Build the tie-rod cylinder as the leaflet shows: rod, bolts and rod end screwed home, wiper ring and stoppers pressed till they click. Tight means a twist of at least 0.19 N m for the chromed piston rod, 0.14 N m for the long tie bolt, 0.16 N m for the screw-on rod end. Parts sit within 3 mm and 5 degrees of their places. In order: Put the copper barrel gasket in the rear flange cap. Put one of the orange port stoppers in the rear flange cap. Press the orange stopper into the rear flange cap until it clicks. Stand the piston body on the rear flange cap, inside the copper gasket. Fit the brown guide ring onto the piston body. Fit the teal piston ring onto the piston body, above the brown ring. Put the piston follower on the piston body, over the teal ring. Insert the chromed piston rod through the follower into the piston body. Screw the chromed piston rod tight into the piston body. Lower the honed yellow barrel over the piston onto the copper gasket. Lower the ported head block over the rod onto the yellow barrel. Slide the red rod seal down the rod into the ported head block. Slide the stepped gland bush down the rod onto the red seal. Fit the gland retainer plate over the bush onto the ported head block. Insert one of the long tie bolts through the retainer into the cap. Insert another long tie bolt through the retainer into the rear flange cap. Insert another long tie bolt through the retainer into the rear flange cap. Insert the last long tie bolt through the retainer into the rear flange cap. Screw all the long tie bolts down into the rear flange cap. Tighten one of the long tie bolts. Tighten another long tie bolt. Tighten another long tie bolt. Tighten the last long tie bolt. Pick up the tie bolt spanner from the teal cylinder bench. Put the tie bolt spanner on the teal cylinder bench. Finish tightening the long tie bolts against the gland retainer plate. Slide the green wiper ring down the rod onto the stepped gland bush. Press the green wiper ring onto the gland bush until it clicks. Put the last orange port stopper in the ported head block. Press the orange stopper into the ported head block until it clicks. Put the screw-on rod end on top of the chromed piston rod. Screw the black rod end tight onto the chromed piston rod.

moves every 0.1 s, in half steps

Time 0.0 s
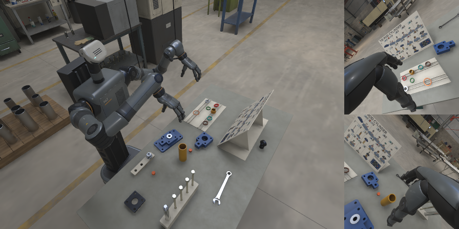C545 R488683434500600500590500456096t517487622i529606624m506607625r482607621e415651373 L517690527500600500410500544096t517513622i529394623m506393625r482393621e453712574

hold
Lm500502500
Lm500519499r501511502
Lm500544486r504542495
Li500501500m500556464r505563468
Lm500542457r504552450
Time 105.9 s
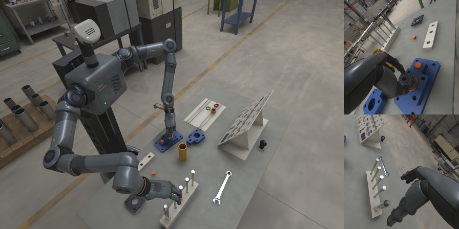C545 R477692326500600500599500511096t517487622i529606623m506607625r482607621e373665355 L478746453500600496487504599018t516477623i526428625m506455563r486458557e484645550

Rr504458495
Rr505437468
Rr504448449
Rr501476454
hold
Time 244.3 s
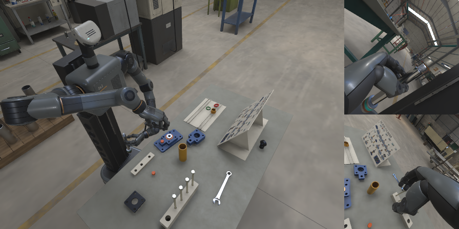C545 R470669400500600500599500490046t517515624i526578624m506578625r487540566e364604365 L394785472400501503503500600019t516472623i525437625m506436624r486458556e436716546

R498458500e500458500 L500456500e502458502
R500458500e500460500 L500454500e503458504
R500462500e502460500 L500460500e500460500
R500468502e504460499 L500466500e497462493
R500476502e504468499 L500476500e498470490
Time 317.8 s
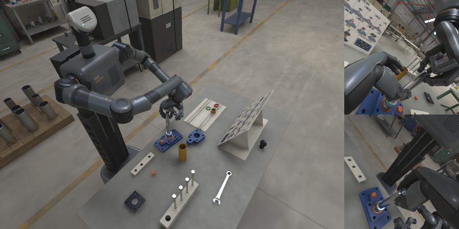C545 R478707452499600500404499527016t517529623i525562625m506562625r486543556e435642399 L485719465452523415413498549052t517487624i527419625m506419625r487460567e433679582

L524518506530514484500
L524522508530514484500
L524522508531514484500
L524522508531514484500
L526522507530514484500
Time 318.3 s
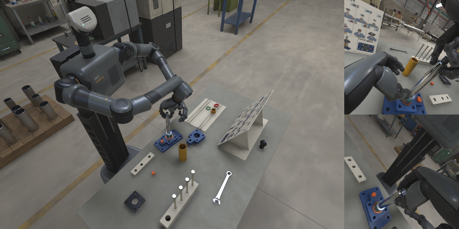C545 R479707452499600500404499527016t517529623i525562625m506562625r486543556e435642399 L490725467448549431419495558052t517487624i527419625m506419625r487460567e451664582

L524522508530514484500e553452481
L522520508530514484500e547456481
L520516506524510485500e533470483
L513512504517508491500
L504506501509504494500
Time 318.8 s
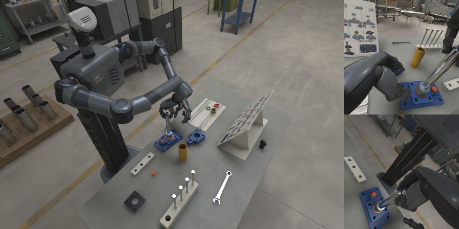C545 R478707452499600500404499527016t517529623i525562625m506562625r486543556e435642399 L496732469448570451425490565052t517487624i527419625m506419625r487460567e461655578

L500502500
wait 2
L500500500
Lt500503500i500496501m500506498
Lt500511501i501488502m500519487
Lt500520499i502481500m500532470
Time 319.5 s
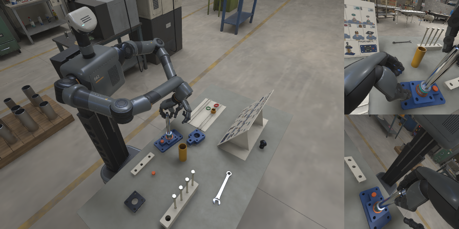C545 R478707452499600500404499527016t517529623i525562625m506562625r486543556e435642399 L496732469449571452425490565054t517491624i527414626m506426621r487460567e461655577

Lt500521498i502481498m500530458
Lt500515497
hold
Lm500502493
Lm500500495
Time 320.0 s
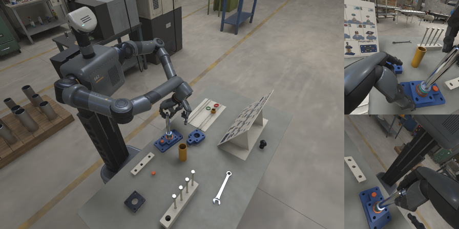C545 R478707452499600500404499527016t517529623i525562625m506562625r486543556e435642399 L496732469449571451425490565070t516512622i529395624m506456579r487460567e461655577

hold
hold
Lm500500499
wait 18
Lt501489502i500503501
Lt500483502i499508501
Lt500482502i499511501
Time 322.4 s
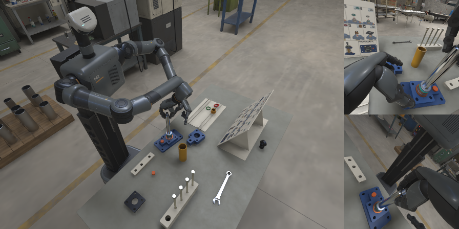C545 R478707452499600500404499527016t517529623i525562625m506562625r486543556e435642399 L496732469449571451425490565060t517504623i529398625m506456575r487460567e461655577

Lt500486500i499511500
Lt500494500i499511500
Lt500494500i499512500
Rt503518495m500491496 Lt500495500i500503500
Lt501488499i500506500m500500498r500500498
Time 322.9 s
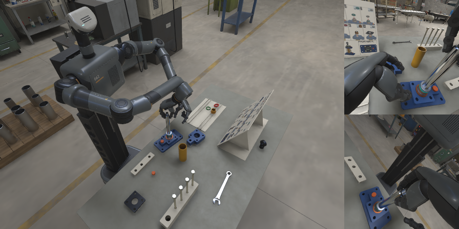C545 R478707452499600500404499527016t517529623i525562625m506562624r486543556e435642399 L496732469449571451425490565036t517489624i527416625m506456575r487460567e461655577

Lt500499500m500501500r500499500
Lt500499500i500506500m500500499r500499500
Lt500492500i499513499m500500498r500500498
Lt500503500i500501500m500500501r500500501
L498502498i500497500
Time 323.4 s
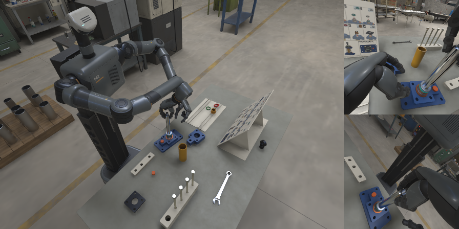C545 R478707452499600500404499527016t517529624i525562625m506562624r486543556e435642399 L496732469449571451425490565023t517481623i526426625m506456573r487459565e461655577

L488514490m500500502r500500502
L476528480
L463542468
L456550464
L454550464
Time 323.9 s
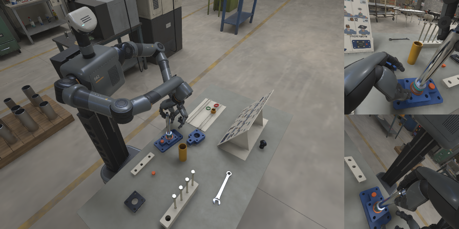C545 R479707452499600500404499527016t517529624i525562625m506562624r486543556e435642399 L489740463449571452425490565033t517488623i527420625m506456575r487459567e461663574

L461544469500500500500
L466540474
L473536477
L478532480
L483524485
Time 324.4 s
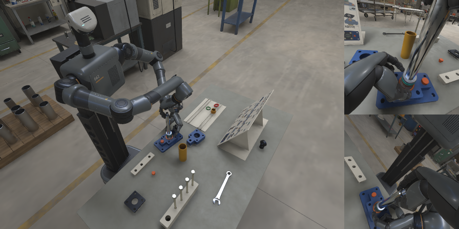C545 R478707452499600500404499527016t517529624i525562625m506562624r486543556e435642399 L480751456448571452425490565033t517488623i527420625m506456575r487459567e456676570

L488516490
L493510493
hold
L500502500
hold
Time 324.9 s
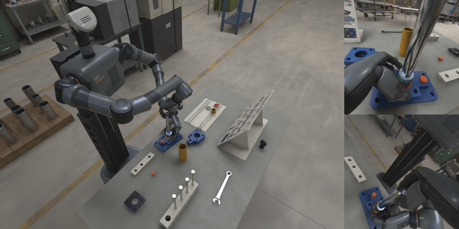C545 R478707452499600500404499527016t517529624i525562625m506562624r486543556e435642399 L478753454449571452425490565033t517488623i527420625m506456575r487459567e454679568

hold
Lt500496500i500503500
L500500498t500494500i500505500
L502500498
Lt500496500i500505500
Lt500497500i500505500
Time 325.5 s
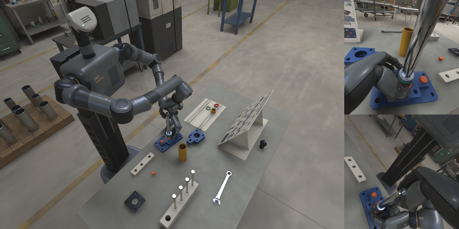C545 R478707452499600500404499527016t517529624i525562625m506562624r486543556e435642399 L479753454449571452425490565025t517482623i526425625m506456575r487459567e454679568

Lt500497500i500505500
Lt500497500i500505500
Lt500496500i500501500
hold
Li500506499m500500499r500500499
Lt501491498i499513497m500500497r500500497
Lt501489498i499514497
Lm500500497r500500497
Lt501488498i499513497m500500497r500500497
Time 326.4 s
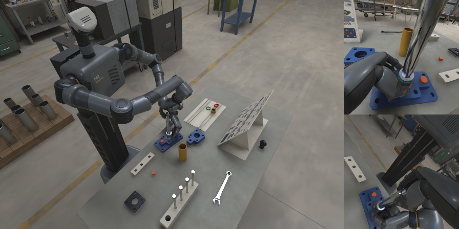C545 R478707452499600500404499527016t517529624i525562625m506562624r486543556e435642399 L479753454449571452425490565019t517479623i526430625m506456572r487459564e454679568

Lm500500497r500500497
Rt501518494 Lm500500497r500500497
Lm500500497r500500497
hold
Lm500500497r500499497
Rt502521493i499488496m500490495
Rt502523493i499487496
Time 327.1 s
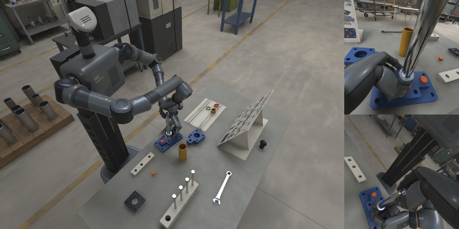C545 R478707452499600500404499527016t517529623i525562625m506562624r486543556e435642399 L479753454449571452425490565019t517478623i526430625m506456566r487459558e454679568

R500500500500504498500t502523492m500489495 Lm500499498r500499499
R500500500500520498500
R500500500500534500500t503523492e489498476
R500500500500540500500
R500500500500542500500
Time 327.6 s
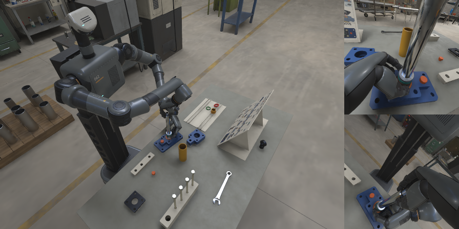C545 R479707452500600499412500547016t515530623i525561625m506563624r486543556e433642394 L479753454449571452425490565019t516478623i526430625m506455564r486458557e454679568

R498500500502542500500
R500500500500542500500
R500500500500542500500t508523492e482498469
R500500500500538498500
R500500500500528498500 Lt504488498i499514496
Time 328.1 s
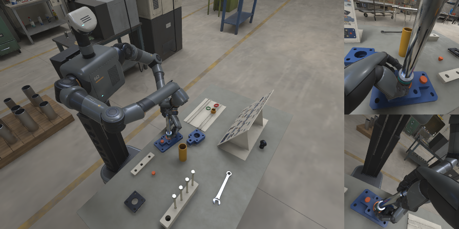C545 R478707452500600499436500577016t513529623i525560625m506563624r486543556e428643386 L479753454448571452425490565019t515478623i526429625m506455564r486458557e454679568

R500500500502520500500 Lt505486497i499516495
R502500502502516500500t510524492 Lt505485497i499518495
R502500502500516500500 Lt504484497
R500500502500514500500
R500500500500514500500
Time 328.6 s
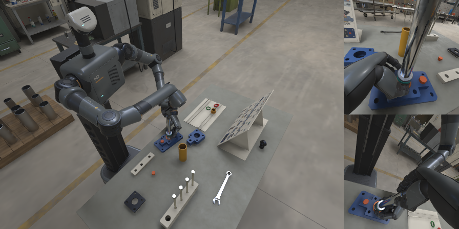C545 R478707452500600500448500586014t519530623i525559624m506563624r486543556e426643382 L478753453448571452425490566018t516477623i526430625m506455564r486458557e454679568

R500500500500514500500e491490487
R500500500500514500500t499516494i500495498
R500500502500514500500t499518494i500494498m500486494
R500500502500514500500t496504499i500499500m500496499
R500500500500514500500t497499501i500499500m500503502
